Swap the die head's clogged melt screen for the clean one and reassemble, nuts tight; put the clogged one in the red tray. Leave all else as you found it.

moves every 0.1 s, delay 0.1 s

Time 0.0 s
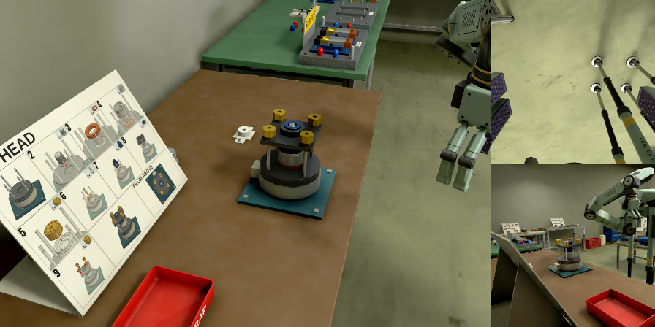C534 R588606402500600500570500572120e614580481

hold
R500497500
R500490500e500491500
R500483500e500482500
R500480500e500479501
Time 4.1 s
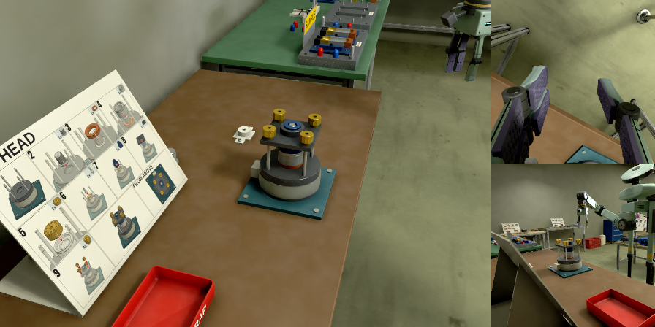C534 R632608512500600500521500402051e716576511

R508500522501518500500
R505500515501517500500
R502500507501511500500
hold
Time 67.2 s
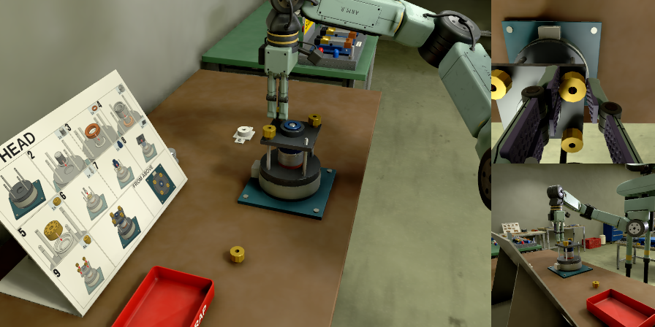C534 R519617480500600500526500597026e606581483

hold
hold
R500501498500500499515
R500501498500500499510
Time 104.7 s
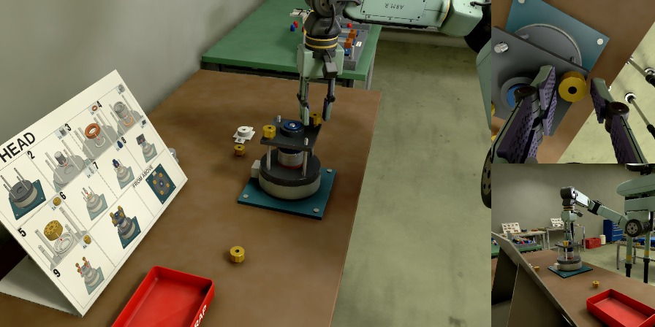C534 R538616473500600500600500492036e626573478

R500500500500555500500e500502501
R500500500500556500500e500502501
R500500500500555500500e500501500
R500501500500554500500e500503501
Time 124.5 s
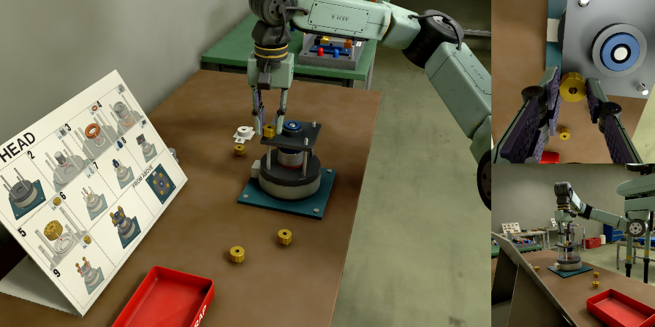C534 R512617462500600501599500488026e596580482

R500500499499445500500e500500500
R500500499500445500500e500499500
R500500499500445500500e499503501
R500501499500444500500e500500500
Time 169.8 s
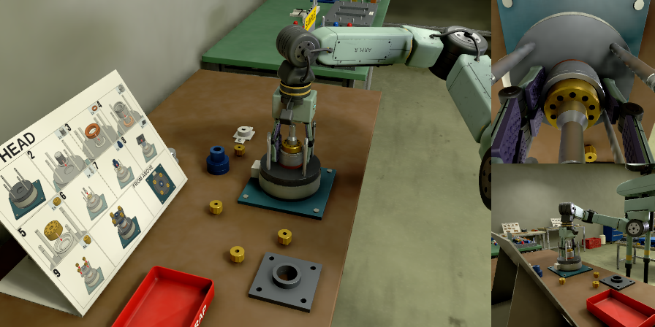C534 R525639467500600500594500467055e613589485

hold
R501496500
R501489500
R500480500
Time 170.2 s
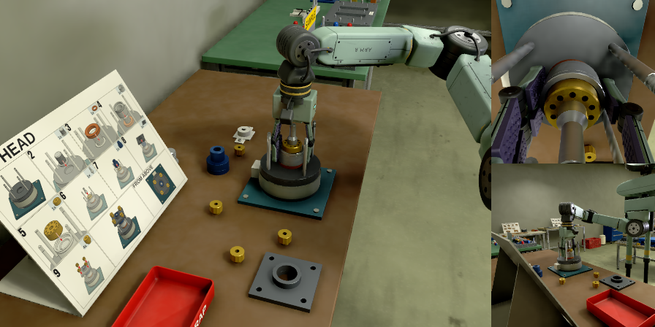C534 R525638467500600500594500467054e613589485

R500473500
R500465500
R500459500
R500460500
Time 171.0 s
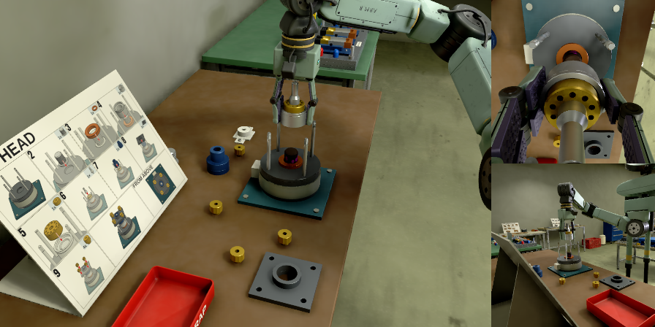C534 R525614468500600500594500467054e611578482

hold
R507493506
R515488515
R525490527
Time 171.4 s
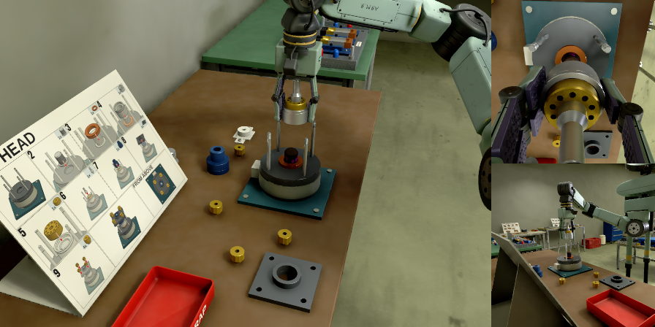C534 R528612470500600500594500467054e614577482

R533497536e535504499
R536507540e542497494
R537516540e541501494
R534524536e535513497
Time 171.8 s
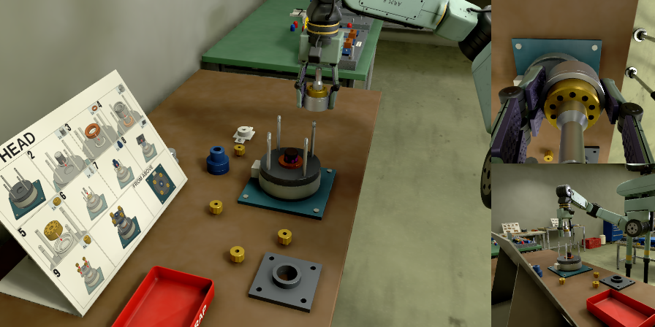C534 R541614485500600500594500467054e626578481

R529531531e530518498
R525540526e527510495
R520544521e522510496
R516549516e517518499
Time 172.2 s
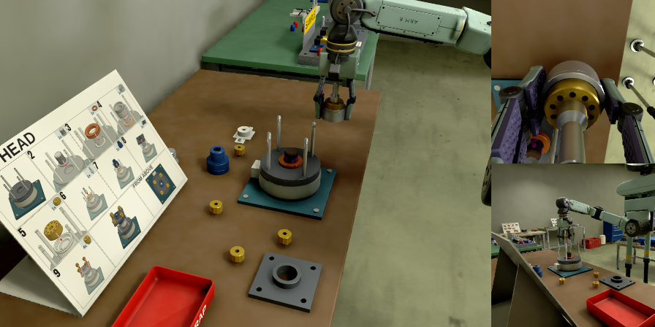C534 R554630497500600500594500467054e640584479

R510550510e511525502
R504547505e505523503
R501539501
R500527499
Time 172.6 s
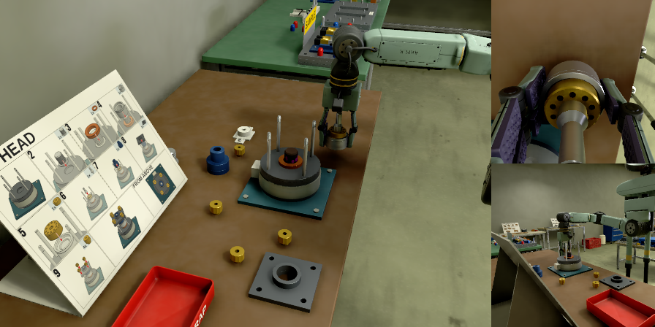C534 R558654501500600500594500467054e645595479

R500514499
R500504499
hold
hold
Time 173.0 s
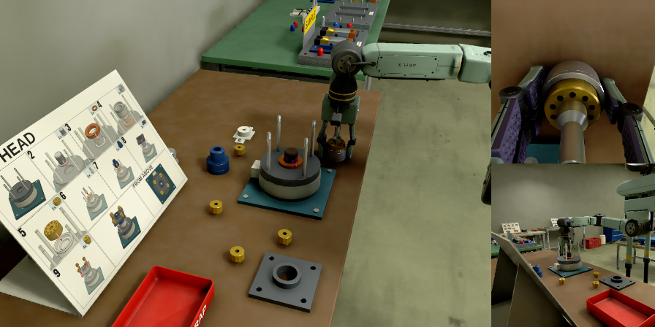C534 R558658501500600500594500467054e646597479

hold
R500500500500500500515
R500500500500500500510
hold
hold
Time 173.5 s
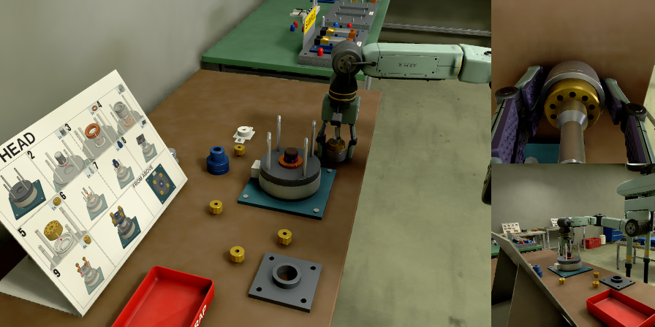C534 R558658501500600500594500467065e646598479

hold
hold
R500494500
R500485500
R500471501
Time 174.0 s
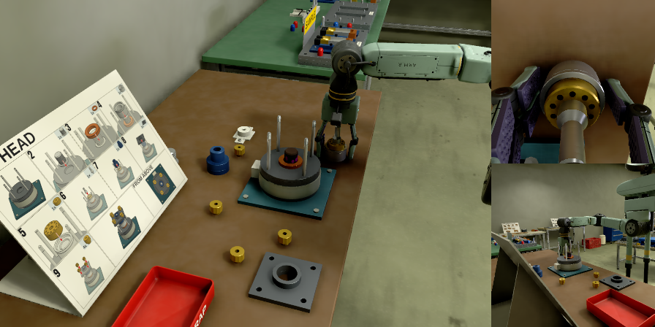C534 R558657501500600500594500467065e646597479

R500457501
R500448500
R499445498
R494448493500500500509
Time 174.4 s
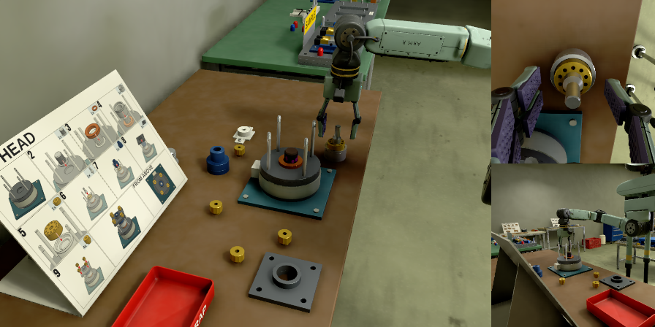C534 R558640501500600500594500467065e645589478

R486450486
R478458477
R471466470
R467475465
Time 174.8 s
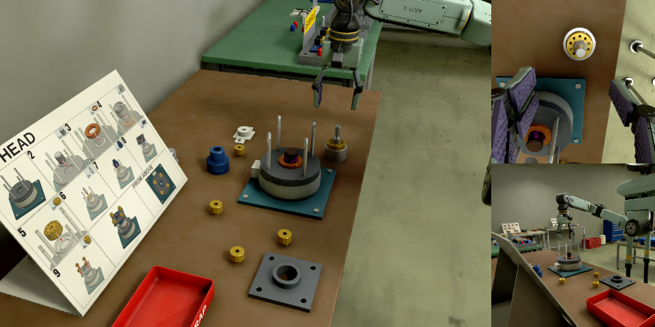C534 R552619495499600500594501467073e639578477

R464482461e465488503
R463489459e461498506
R462495459e459499505
R467503465
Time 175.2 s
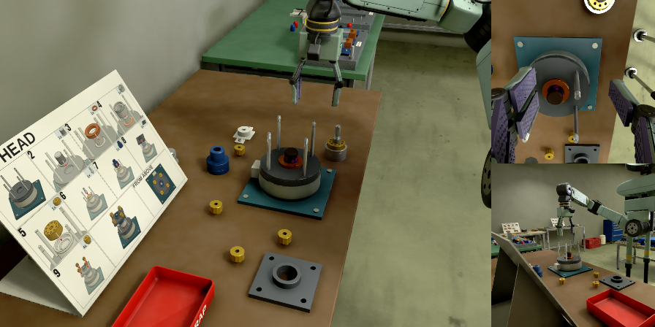C534 R537610479500600501594500467074e624573479

R475512473
R485524483
R494535493
R500537498
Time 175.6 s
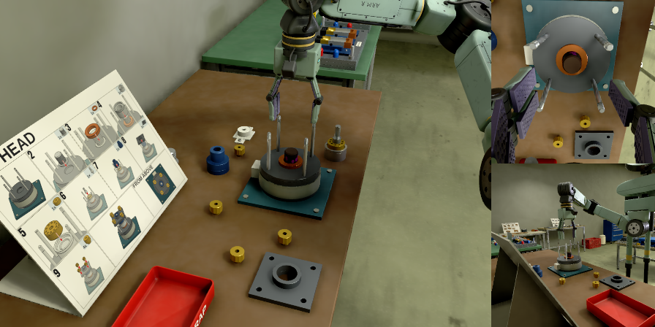C534 R525616467500600501594500467074e612573480

R501530500
R501520500
R500509501
hold
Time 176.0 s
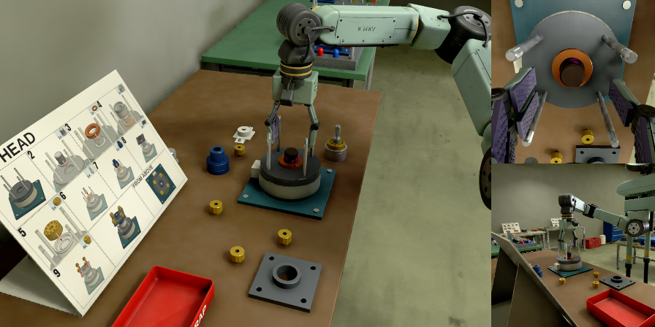C534 R525629467500600500594500467074e613579482

hold
hold
R500506500500500500492
R500513501
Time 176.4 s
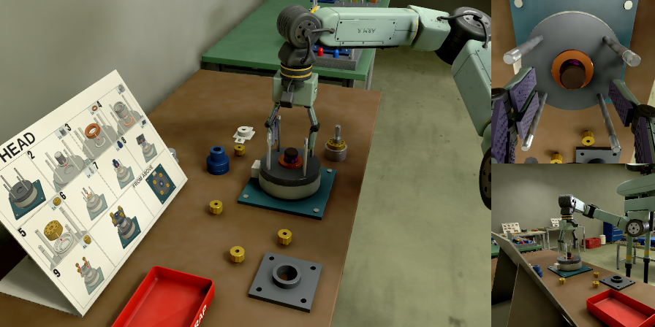C534 R525629467500600500594500467074e613579483

R500521501
R500525501
R500520500
R500513500
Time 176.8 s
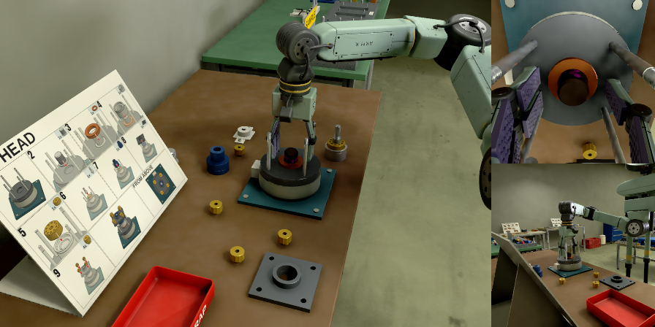C534 R525639467500600500594500467066e614584484

R500506500500500500500
hold
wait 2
R500499500500500500477
hold
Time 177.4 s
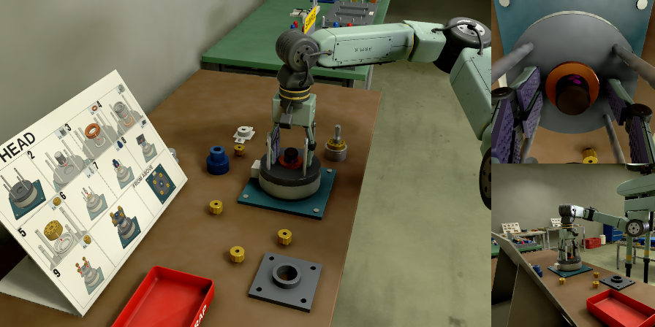C534 R525641467500600500594500467066e614585484

R500500500
hold
hold
hold
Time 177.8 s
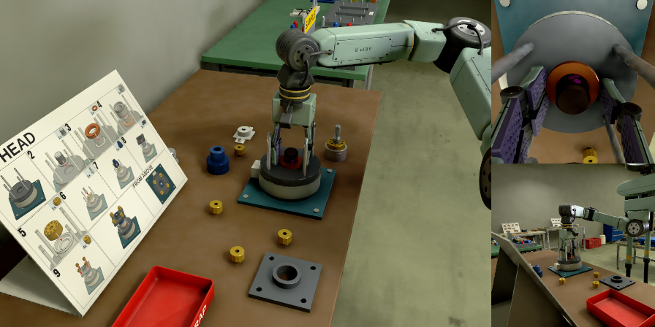C534 R525641467500600500594500467053e614585484

hold
hold
R500497500
R500491500
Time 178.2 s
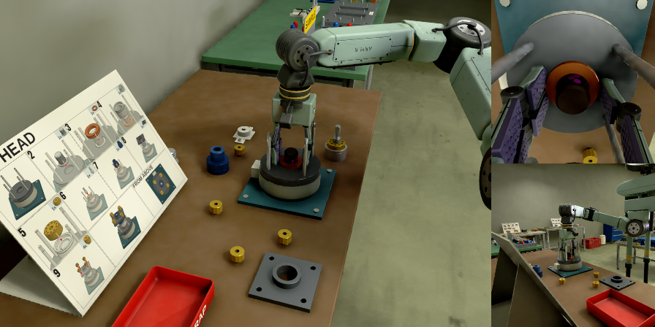C534 R525641467500600500594500467052e614585484

R500485500
R500481501
R500477501
R500474500
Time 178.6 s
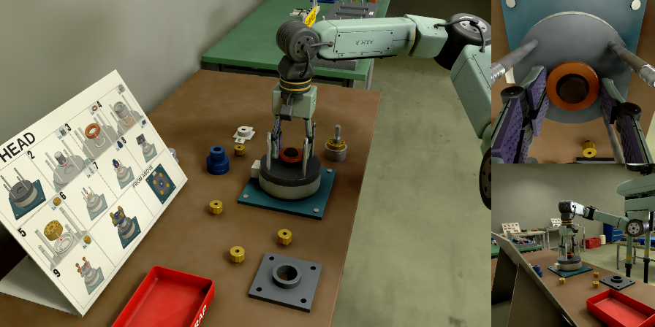C534 R525635467500600500594500467052e614582483

R499470499
R499466499
R500466499
R501472499
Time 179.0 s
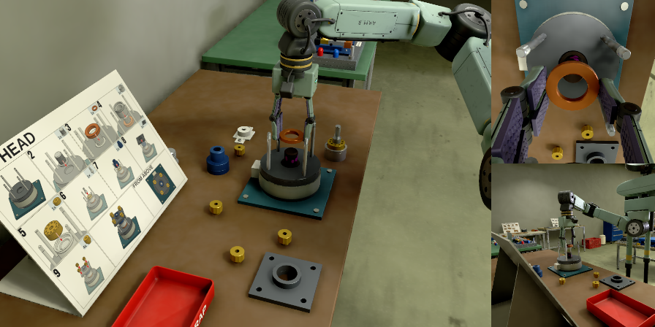C534 R525622467500600500594500467052e613577481

R501483500
R500493500
hold
hold
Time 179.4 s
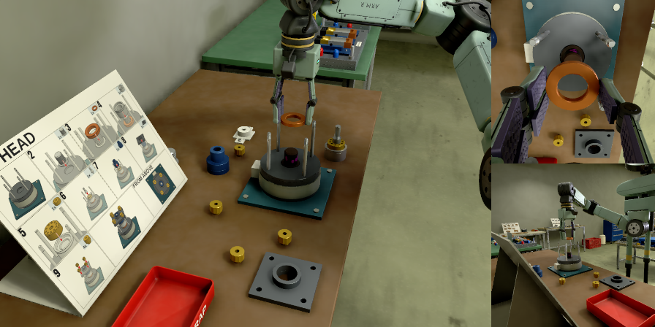C534 R525614467500600500594500467052e612573480

hold
R496492495
R492486489
R484487477
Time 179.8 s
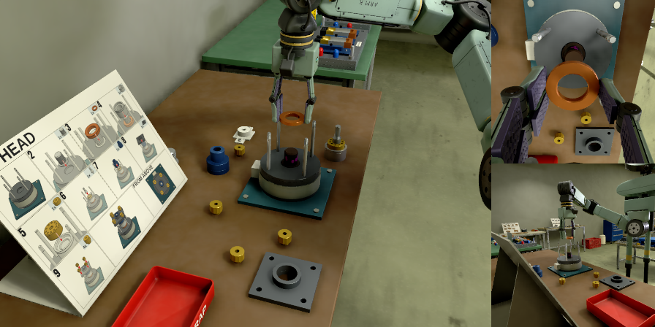C534 R524612466500600500594500467052e611572480

R476493465
R471503459
R471512460e463503495
R473520462e462514498
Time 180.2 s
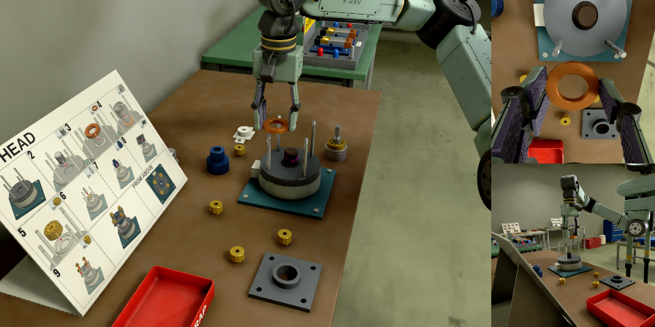C534 R513611451501600501594500467052e599568477

R476527464e466515498
R479534468e471513497
R482539473e476514498
R485543479
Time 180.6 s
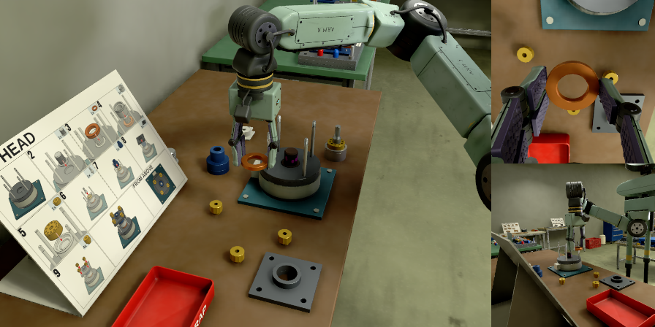C534 R503624437501600501594499467052e584574476

R488547483
R491549489
R495548494
R498543497
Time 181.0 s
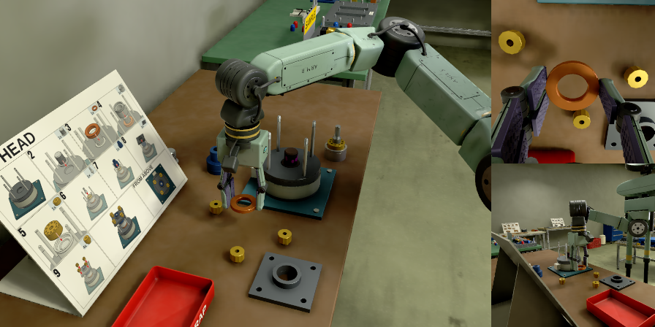C534 R498644430501600500594499467052e576582476

R499535499
R500523500
R500512500
R500504500
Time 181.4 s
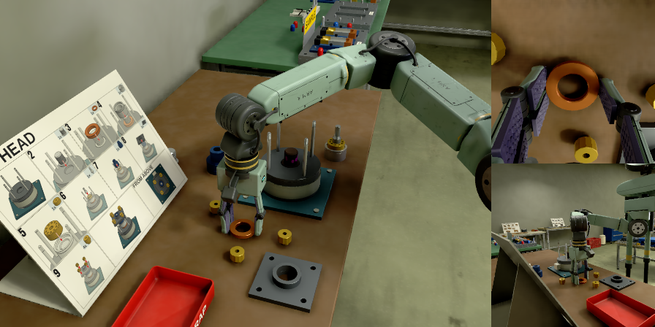C534 R497658430500600500594500467052e573589477

hold
R501501501
hold
R500501500500500500515
R500501500500500500511
hold
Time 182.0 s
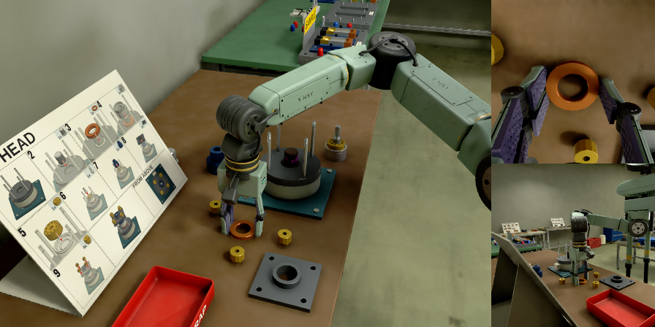C534 R497658430500600500594500467056e574589478

hold
R500499500
R500491500
R500480500
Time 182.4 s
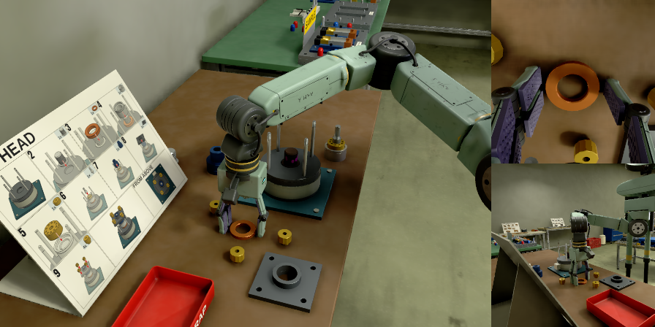C534 R497658430500600500594500467063e574589478

R501465502
R502455503500500500486
R505451507
R508450511
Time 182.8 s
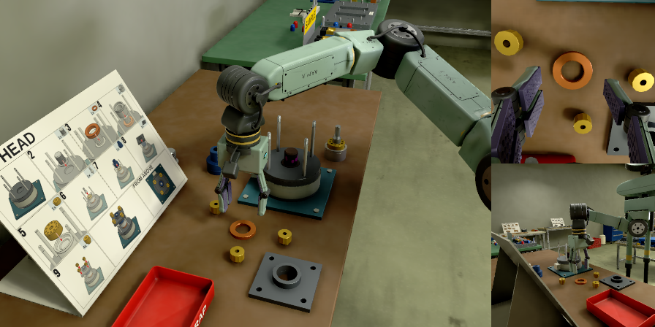C534 R498642431500600500594500467061e576583477

R512451517
R515454521
R519460526
R522465531
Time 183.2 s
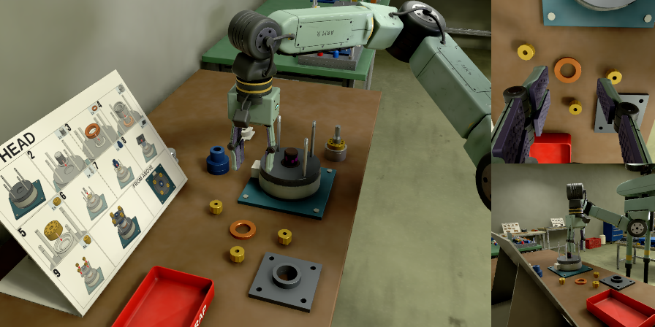C534 R505619440499600500594501467049e587573477

R525472537
R528479541
R529490542
R528499541
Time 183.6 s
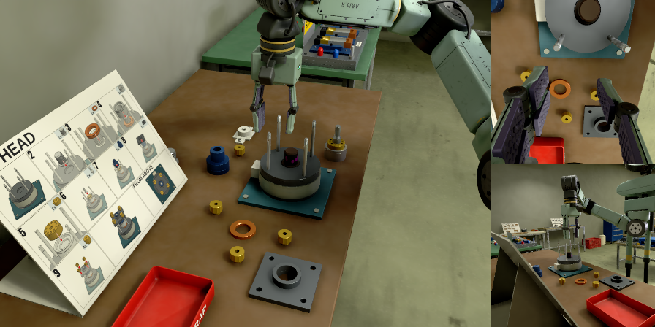C534 R515610454499600500595501467049e598572479

R523509533
R516519523
R508530512
R503537504
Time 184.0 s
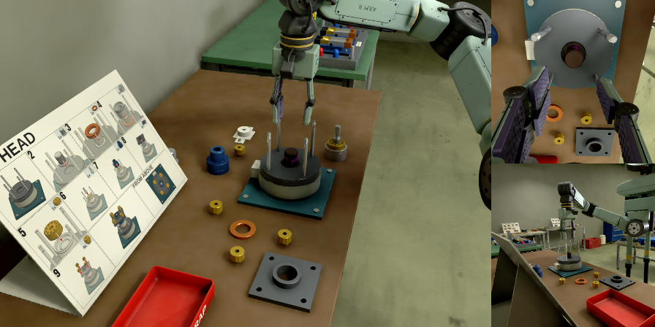C534 R525615467499600500594500467049e610577482

R500533500
R500524500
R500514500
hold
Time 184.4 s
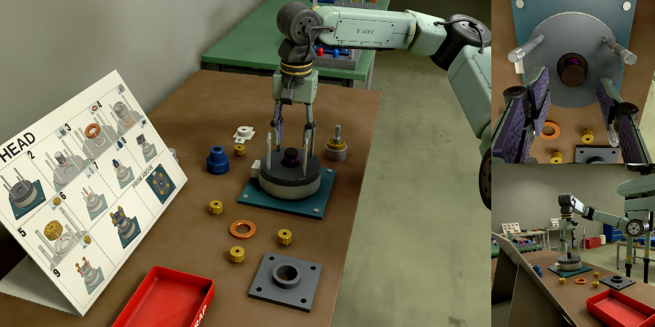C534 R525628467500600500595500467049e612583484

hold
hold
R500506500500500500492
R500512500
R500517500
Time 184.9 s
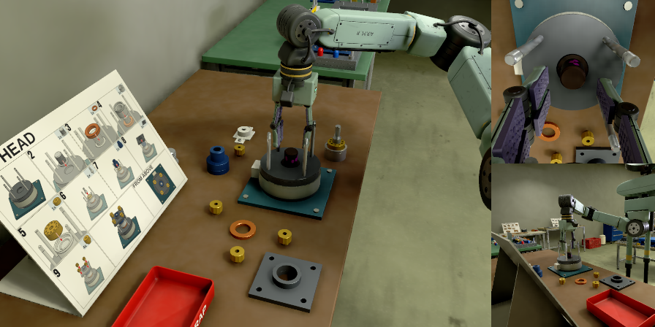C534 R525630467500600500595500467048e612584484

R500519500
R500515501
R500510501
R501506500
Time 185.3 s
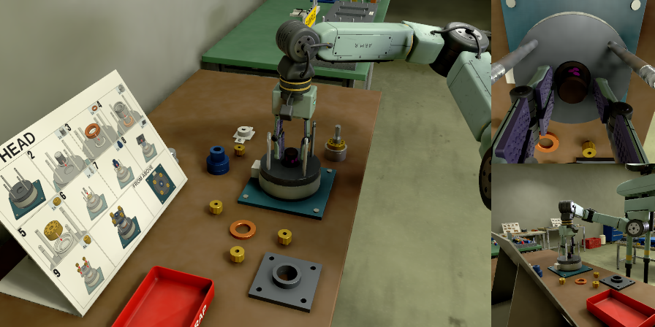C534 R525637468500600500594500467041e613588485

hold
hold
R499499500
R499499500500500500479
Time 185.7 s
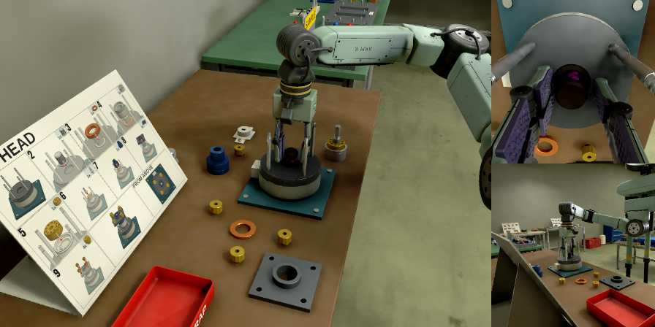C534 R525638468500600500594500467041e613589485

hold
hold
hold
hold
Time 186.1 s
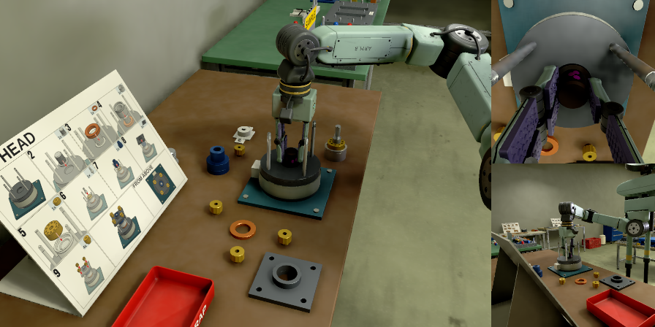C534 R525638468500600500594500467029e613588485

hold
hold
hold
R500499500
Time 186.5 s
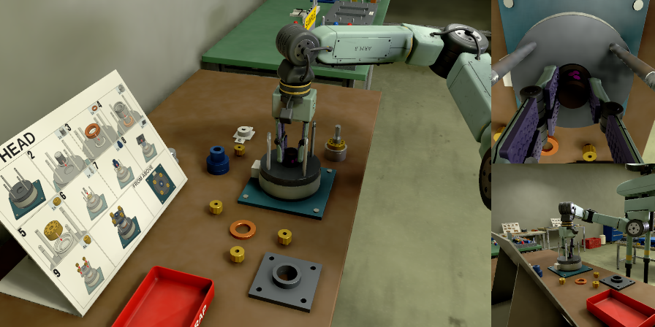C534 R525638468500600500594500467028e613588485

R500493500
R500484500
R501473500
R501464500
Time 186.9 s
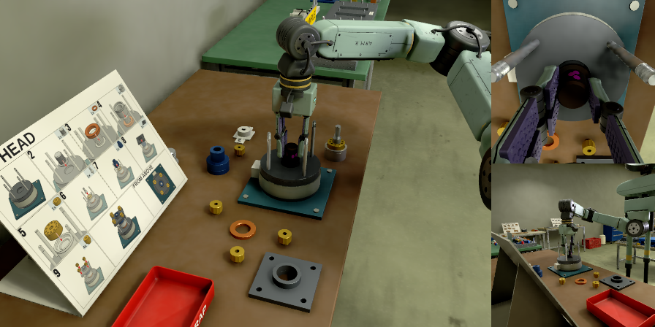C534 R525633467500600500595500467028e613587485

R500457500
R499456500
R499462500
R500474500
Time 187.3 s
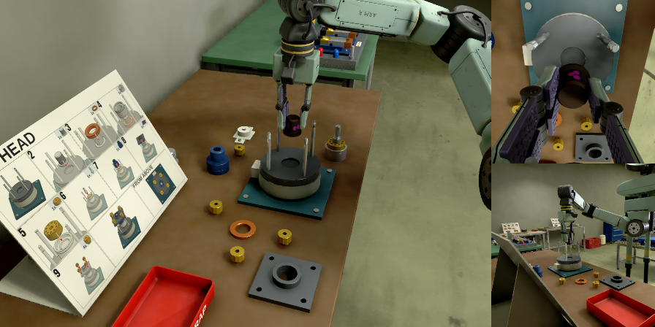C534 R525615468500600500595500467028e611579482

R500486500
hold
hold
hold
hold
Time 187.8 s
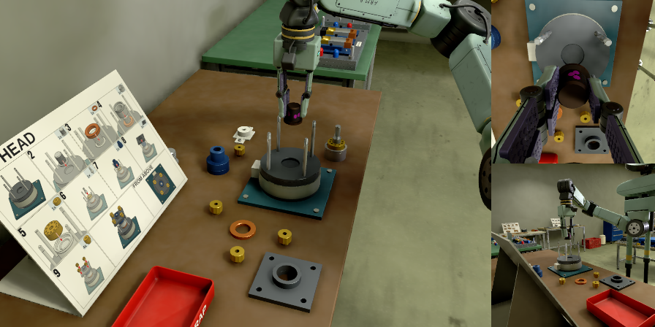C534 R525610468500600500594500467028e610575481

R494497491
R487496480
R479499467
R473502458
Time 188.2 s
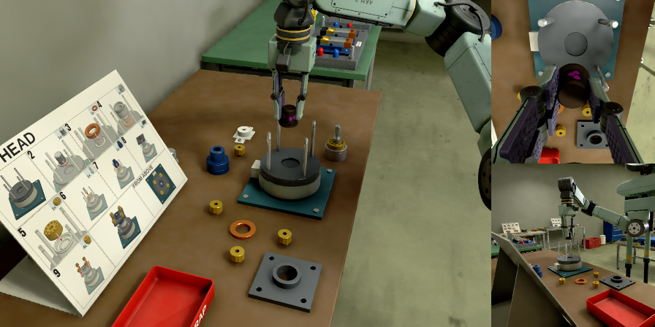C534 R521609462500600500594500467028e607574480

R471505453
R471507452
R471509454
R470510454
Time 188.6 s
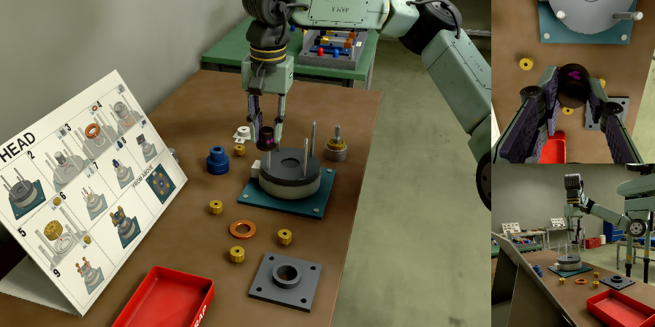C534 R508612442500600501594500467028e591571477

R470511454
R469511453e454509482
R470512453e454513480
R470513453
